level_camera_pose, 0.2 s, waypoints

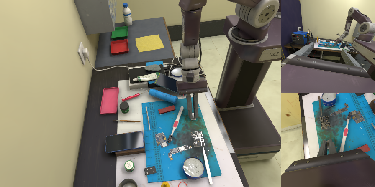R 141 678 472, 3 83 -56, -100 0 -5, 10. L 692 467 375, -100 7 -3, -2 11 99, 110. Camera 699, -8 74 67, 99 11 0
R535670368503583444400500495010 L673617344400507497498511599110

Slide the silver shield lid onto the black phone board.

R535670368503583445400501495010
